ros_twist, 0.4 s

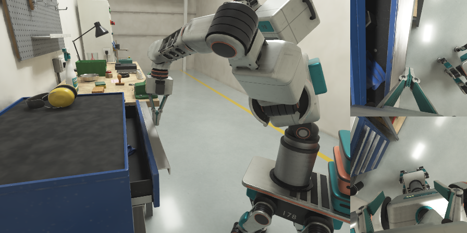R 360 43 1199, -6 0 -100, 0 -100 0, 144. L 549 436 920, 7 7 -100, -74 -66 -10, 0. Camera 80 1063 1248, 48 -80 -37, -85 -52 1

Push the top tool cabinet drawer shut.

right_twist: {linear: {x: 0.000, y: 0.000, z: 0.000}, angular: {x: 0.00, y: 0.00, z: 0.00}}
right_gripper: {position: 0.144}
left_twist: {linear: {x: 0.032, y: 0.032, z: 0.000}, angular: {x: 0.00, y: 0.00, z: 0.00}}
left_gripper: {position: 0.000}
